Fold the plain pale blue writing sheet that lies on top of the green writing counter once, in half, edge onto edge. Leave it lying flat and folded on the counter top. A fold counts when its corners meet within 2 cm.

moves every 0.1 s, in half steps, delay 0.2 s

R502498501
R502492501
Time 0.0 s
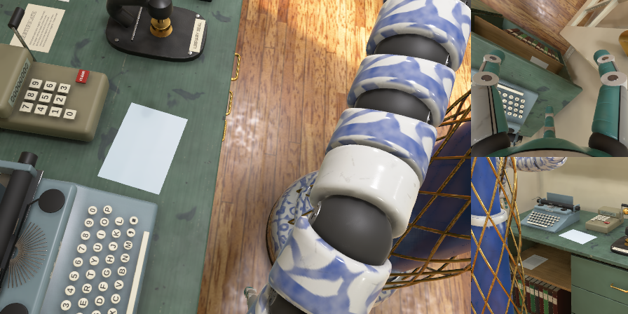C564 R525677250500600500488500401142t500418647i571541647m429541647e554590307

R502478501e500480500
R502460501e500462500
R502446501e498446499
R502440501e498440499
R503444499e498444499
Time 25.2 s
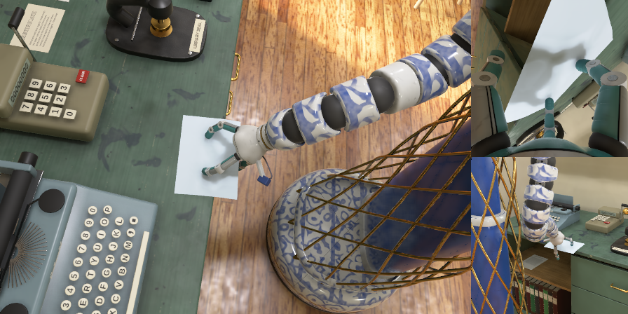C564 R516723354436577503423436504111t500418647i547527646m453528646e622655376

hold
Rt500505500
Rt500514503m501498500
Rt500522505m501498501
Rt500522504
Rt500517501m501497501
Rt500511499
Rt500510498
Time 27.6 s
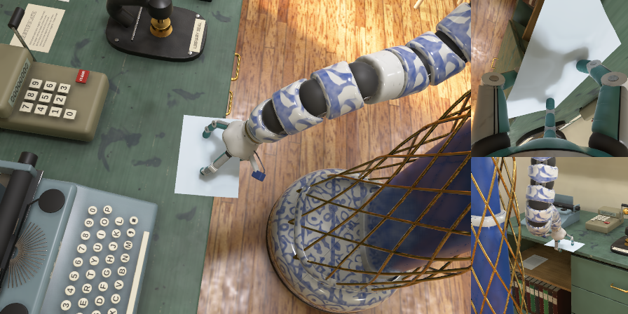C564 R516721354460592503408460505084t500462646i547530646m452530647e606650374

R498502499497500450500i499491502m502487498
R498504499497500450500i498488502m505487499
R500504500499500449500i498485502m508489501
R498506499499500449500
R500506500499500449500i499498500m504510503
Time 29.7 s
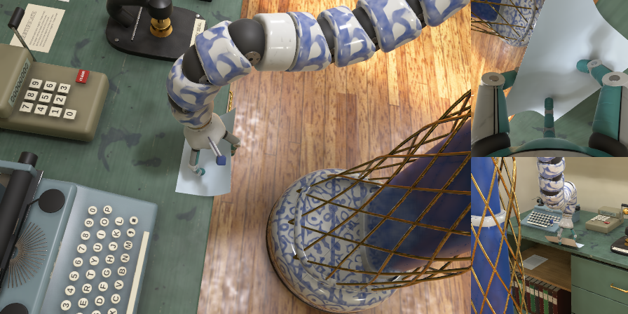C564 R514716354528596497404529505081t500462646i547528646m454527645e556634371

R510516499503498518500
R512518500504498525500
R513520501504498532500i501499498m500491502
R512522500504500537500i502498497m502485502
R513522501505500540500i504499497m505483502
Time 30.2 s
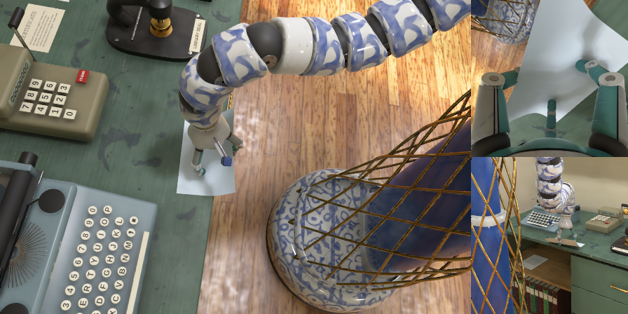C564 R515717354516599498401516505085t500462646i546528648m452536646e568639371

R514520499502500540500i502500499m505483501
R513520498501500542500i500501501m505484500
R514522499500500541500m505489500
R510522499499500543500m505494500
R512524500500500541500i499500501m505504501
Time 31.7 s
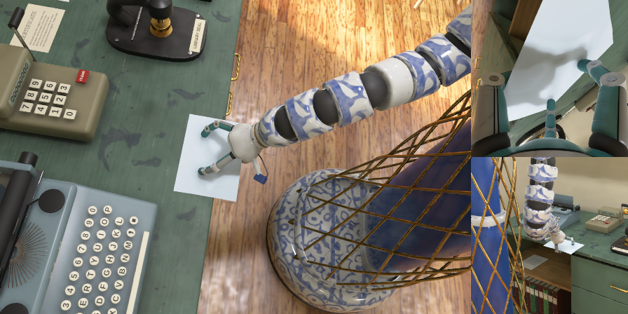C564 R515723354438579502422438505085t500462646i548529647m452531646e619655376

Rm504490500
Rm506489500
Rm507488500
Ri496488499m507488500
R505508499503498499500
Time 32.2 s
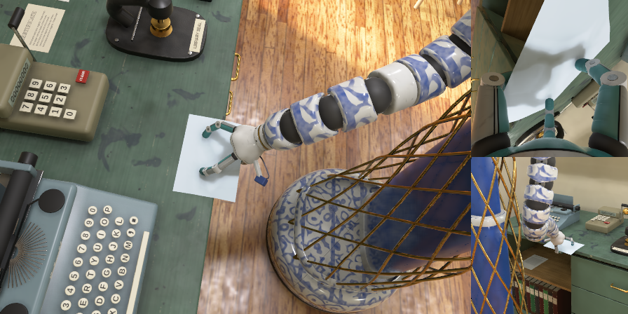C564 R514723354435576503424435505081t500462646i547525646m452527647e621655376

R505506499501498505500
R506504497502500508500
R509502496502504508500
R512502495501506505500
R515504495501508503500i501509501m497507500
R515506495500508500500i502515501m493513499
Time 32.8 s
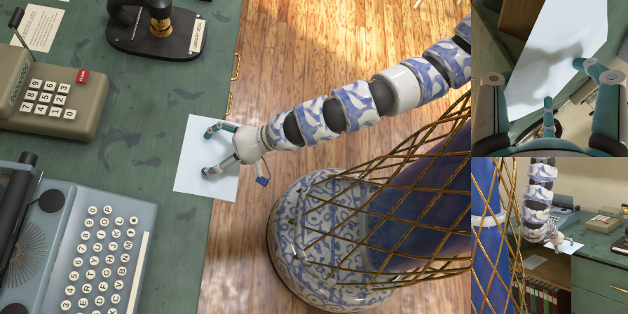C564 R515722354432573504427431505076t500462646i546521646m456522647e623655375

Ri504516500m491517498
Ri502505500m496505499
Ri500496500m501496500
Ri499494500m503493501
Ri499495500m503495501
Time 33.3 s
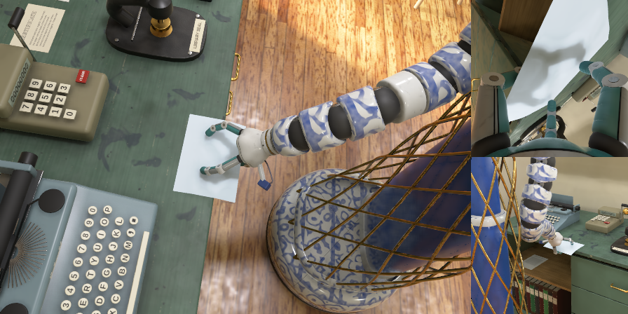C564 R517723354431572507428431508089t500462646i548533647m450534646e625655372

hold
R498498499
R496496500m500499500
R494496499m500499500
hold
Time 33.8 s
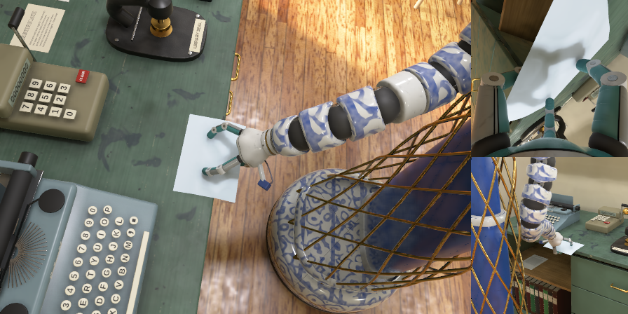C564 R516722354431572507428431508082t500462646i548528647m453528647e625655372

hold
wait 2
R505500499500504500500
R511500497501506498500
R512504495500506496500
R509506496500504493500
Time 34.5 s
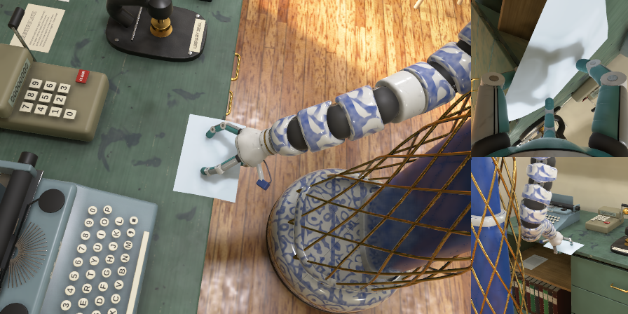C564 R516722354431572507428431508082t500462646i548528647m453527647e625654371

R506508497500502493500
R504506498500502493500
R501504498
Ri499499500
Ri498497500m501497500
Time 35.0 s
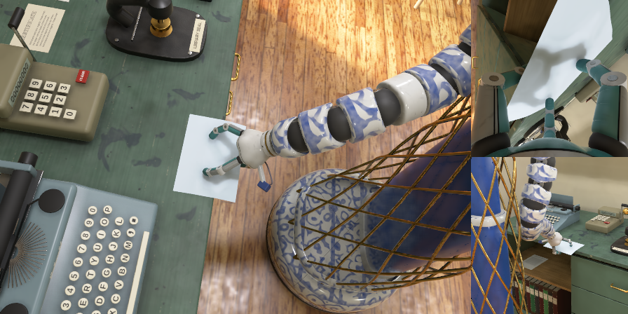C564 R518723353434575509426434510083t500462646i548528647m453528647e624654369

Ri498496500m501495500
Ri497494500m501493500
Ri497493500m501492499
R501504498499500497500i496493500m502491499
R501504498500500493500
R501504498498500487500
R500500500499500478500
R500500500496500470500
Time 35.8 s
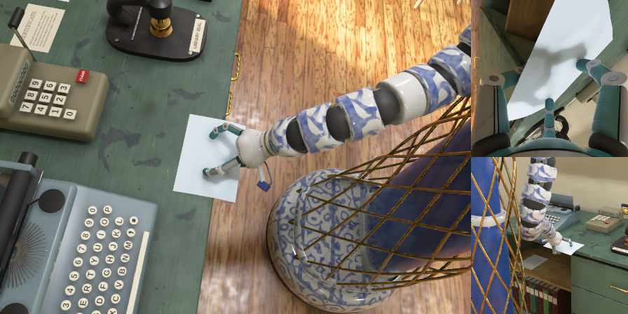C564 R517723353435576509425435510082t500462646i548527646m453527646e624654369

R498498499495500465500i499499500m501500501
R497496498494500462500i498498501m500500502
R495496497495500460500i497497501m502499503
R495496497495500460500i497495502m502497503
R496496500495500460500i496493501m503494502
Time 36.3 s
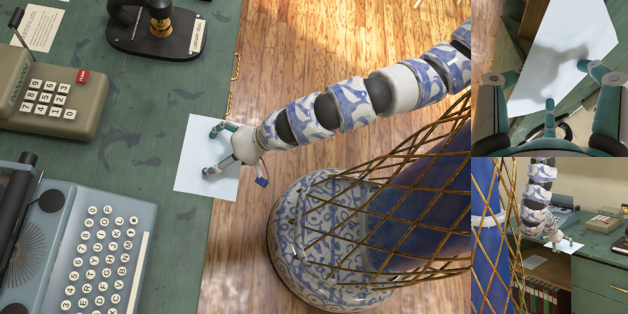C564 R518722353451587507414450512083t500462646i548529646m453530646e613650369

R496496500495500460500i497491501m504490501
R496498500494500458500
R496498500494500458500
R496500500494500458500
R497500501494500458500i501501499m501499498
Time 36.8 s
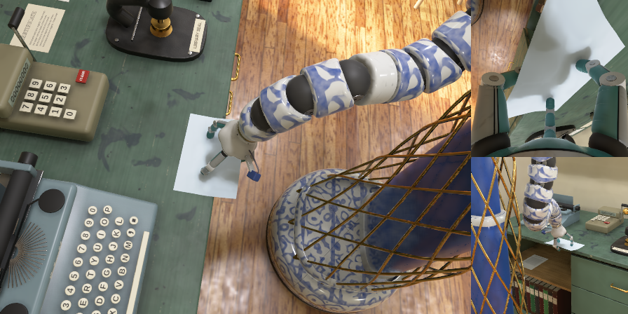C564 R517720353473596504405473513082t500462646i547526647m452528648e598646367

R497500498494500458500i501503498m499501497
R496500500494500458500m498501497
R495498501494500458500i501502500m500500498
R490496501493500459500i501500502m501497500
R492496502493500459500i501499502m502498501
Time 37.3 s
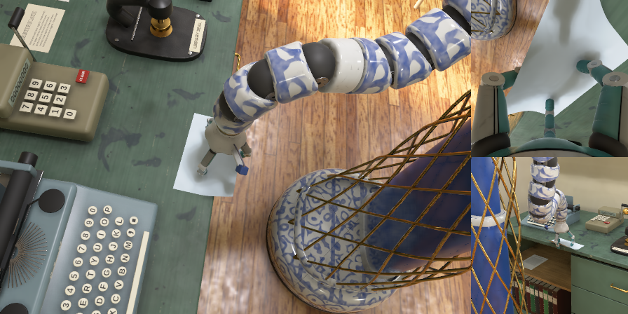C564 R517719353499600500401499514083t500462646i547529645m451529645e579641367

R492498502495500460500i500498503m503498503
R493500500496500463500i499496503m506497504
R495502501497500468500i498496503
Rm507499503
R504508500499500486500i500500502m508501503
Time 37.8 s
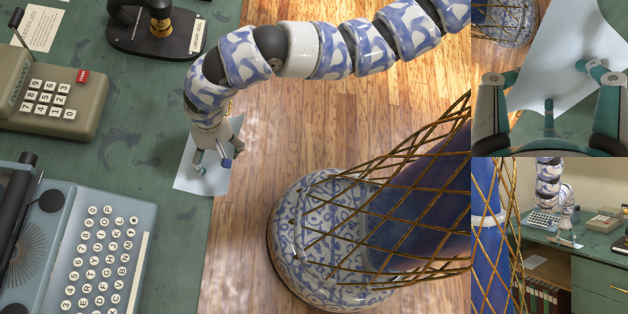C564 R515716353523597497404523513081t500462646i546526647m452526646e560635368

Ri500503501m508504501
hold
hold
hold
Rt500510500i500502498m499501498
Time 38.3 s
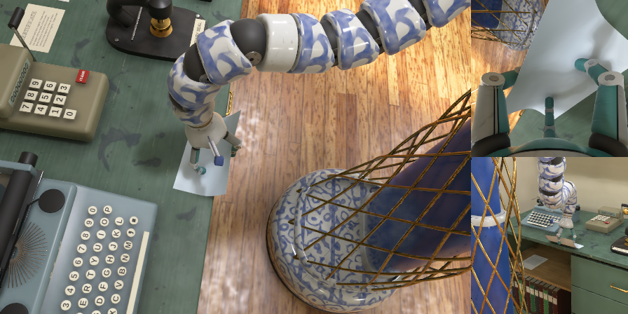C564 R515716354529596496405529514080t500462646i547526648m454527648e557633369

Rt500508503i500503497m497502497
Rt500516498i500504497m495503496
Rt500518496i500505498m497503497
Rt500520494i500505501m498503500
Rt500517495i498502503m501502503
Rt500516494i493499504m507499504
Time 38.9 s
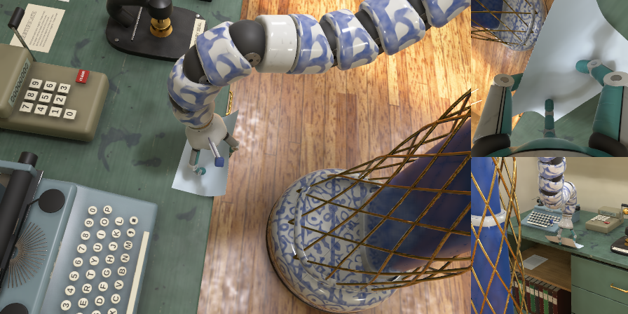C564 R515717353530595496406530513069t500482645i546528644m451528643e557634369

Rt500515493i493498503
hold
hold
hold
R504510500
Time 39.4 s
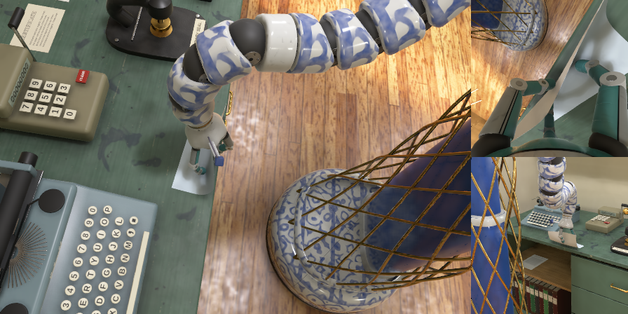C564 R515716353529595496405530513059t500505636i546526647m452527647e557633369

hold
Rt500493507i502501500m501501500
Rt500490503i503502500m502501500
Rt500490502i503503499m502502499
Rt500490502i503504500m503502500
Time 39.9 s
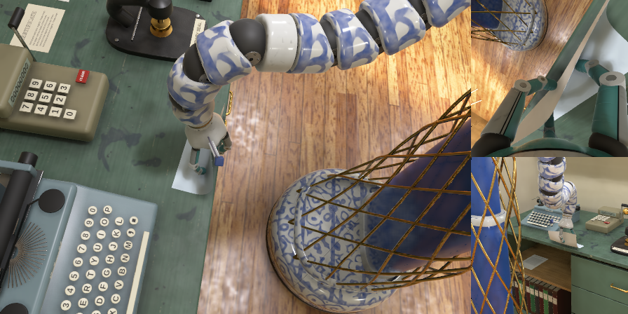C564 R515716353529596496405530513057t500502639i546526647m452527646e557633369

Rt500490502m503503501
Rt500490501i503505501
Rt500484504i502505502m502503503
Rt500481505i500504502m503502503
hold
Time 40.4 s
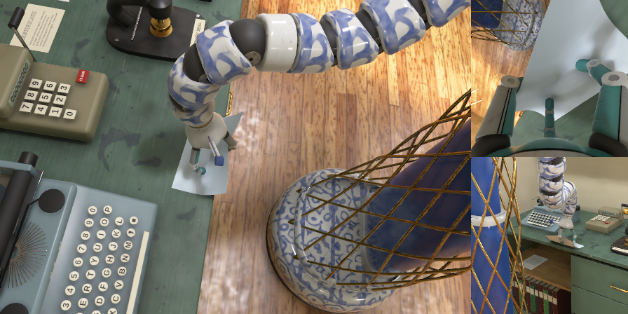C564 R515716354530595496406530513066t500486642i547527646m453527646e557633369

hold
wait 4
R505512499498502496500
hold
R505512499498504496500t500497500i500500499m500500498
Rm498499497
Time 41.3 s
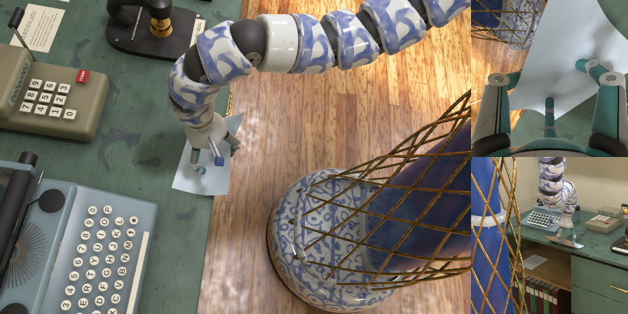C564 R515716354529596497405530514077t500469647i547527647m454528648e557633369

R505512499i500500498m497499497
R506508497499504497500m498498498
Ri501501501m499498500
Ri500501503m500497503
R505506499501502498500i496499503m505497503
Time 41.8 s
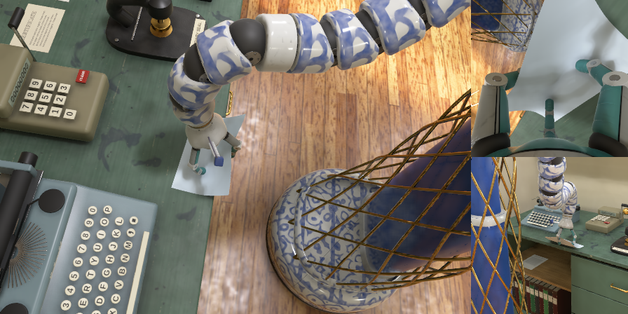C564 R515716353530595495406530515079t500466647i547527645m452527644e557634369

R507506500501502498500i500500502m502501502
R508508498i501501501m503503501
R508508498500504496500i501502501m504504501
Rm504504501
R506510497m504504501
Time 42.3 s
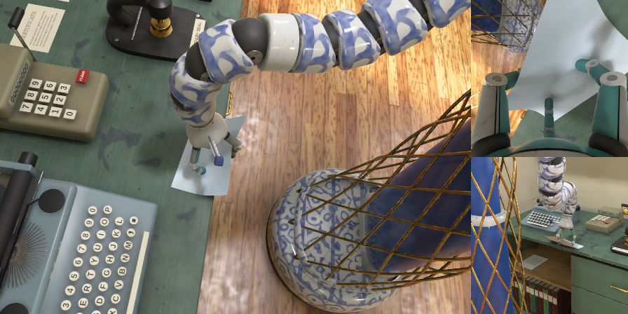C564 R516716353529596495406529517079t500466647i547527647m453527646e558634369

R506510497499502497500
Ri499501500m503501501
R507510495499502497500
R507510495499502497500
Ri499499500m499497500
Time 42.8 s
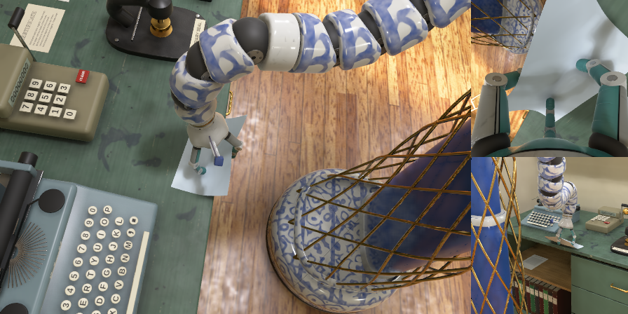C564 R516716353529595494406530519080t500466647i548527647m453529647e558634369

R508510498499504497500i498499500m499495500
R508510498m499493499
Rm500493500
R508508498499502497500i498498502m501496500
Rm501502500
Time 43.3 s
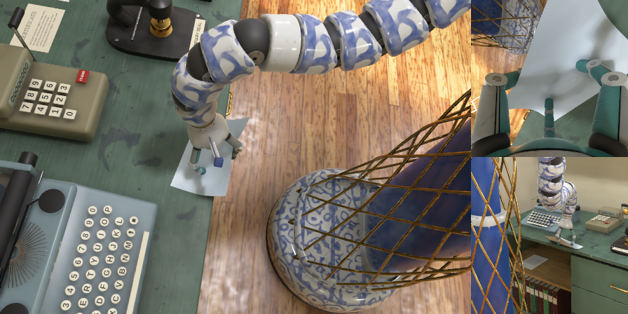C564 R516716353529596494407530520079t500466647i547528646m452524646e559634369

Ri498497503m501505500
hold
Rm500505501
Ri499497502m500506501
Ri500497501m499506501
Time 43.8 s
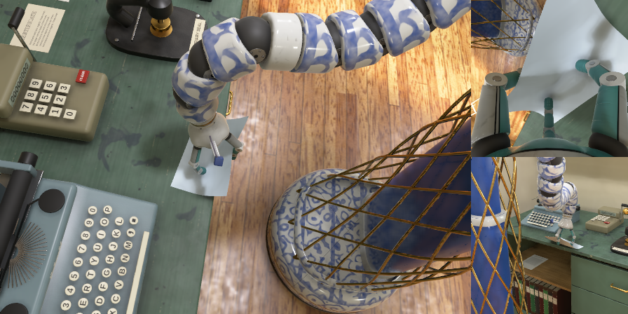C564 R516716353528596492407529521078t500466647i546527648m453526646e559634370

Ri501496499m499507501
Ri501497498m498507500
R505510499i502499497
Ri500502499m496506500
hold
Ri499502501m495504501
